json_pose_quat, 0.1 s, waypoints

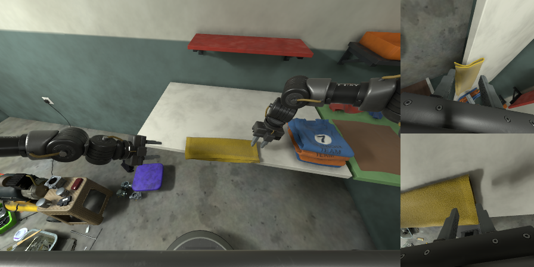R 530 -269 858, 2 12 -99, -12 -98 -12, 35. L 482 184 883, 45 -61 -65, 75 -14 65, 48. Base. Head 0 49. Camera 128 0 1391, 66 0 -75, 0 -100 0
{"right": {"position": [0.530, -0.269, 0.858], "rotation": [0.061, -0.996, 0.063, -0.004], "gripper": 0.035}, "left": {"position": [0.482, 0.184, 0.883], "rotation": [0.417, 0.754, 0.507, 0.018], "gripper": 0.048}, "base": [0.000, 0.000, 0.000], "head": [-0.002, 0.849]}

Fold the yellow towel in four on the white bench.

{"right": {"rotation": [0.060, -0.996, 0.058, -0.003]}, "left": {"rotation": [0.414, 0.759, 0.502, 0.020]}, "base": [-0.001, 0.000, 0.001]}
